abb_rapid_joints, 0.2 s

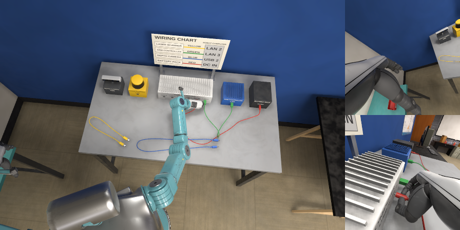R joints 41 36 0 55 -15 -82 118, 502 -671 30, 39 -29 -88, -60 -80 0, 0, tips 17 35 106, 19 56 108, 7 45 63. L joints 125 48 -59 110 94 -115 61, 390 228 488, 0 0 -100, -100 0 0, 96, tips 15 12 123, 21 -106 124, 4 -106 125. Torso joints 340. Base. Camera -62 -236 1434, 36 -17 -92, -42 -91 1
T_ROB_R: MoveAbsJ [40.8,35.6,0.0,54.6,-15.4,-82.1,117.9], vmax, fine, tool0;
T_ROB_R: g_MoveTo 0.2;
T_ROB_R: Set_thumb [16.9,35.5,105.8];
T_ROB_R: Set_index [18.5,56.2,107.8];
T_ROB_R: Set_middle [6.5,45.1,63.2];
T_ROB_L: MoveAbsJ [125.0,48.1,-59.4,109.7,93.6,-115.1,61.0], vmax, fine, tool0;
T_ROB_L: g_MoveTo 96.0;
T_ROB_L: Set_thumb [15.2,12.0,123.1];
T_ROB_L: Set_index [21.2,-105.7,124.2];
T_ROB_L: Set_middle [4.1,-106.2,125.3];
Set_torso [340.3];
Set_base [0.0,0.0,0.0];

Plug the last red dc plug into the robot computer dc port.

T_ROB_R: MoveAbsJ [37.9,35.9,0.4,57.0,-15.6,-77.7,119.8], vmax, fine, tool0;
T_ROB_R: g_MoveTo 0.0;
T_ROB_R: Set_thumb [21.0,53.4,95.4];
T_ROB_R: Set_index [22.6,38.0,95.7];
T_ROB_R: Set_middle [6.5,45.1,62.2];
T_ROB_L: MoveAbsJ [124.9,47.9,-59.5,109.5,93.4,-115.0,60.9], vmax, fine, tool0;
Set_base [0.1,0.0,0.0];
